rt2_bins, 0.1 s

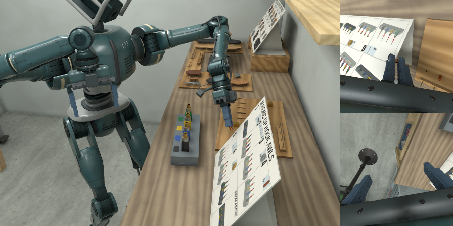R 428 -217 1115, 14 0 -99, 26 97 4, 110. L 561 224 958, 55 -21 -81, -35 82 -45, 7. Base. Camera 1252 -540 1565, -71 51 -48, 59 80 -2

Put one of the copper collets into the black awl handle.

0 128 128 128 128 128 128 0 126 122 129 146 121 103 254 128 128 128
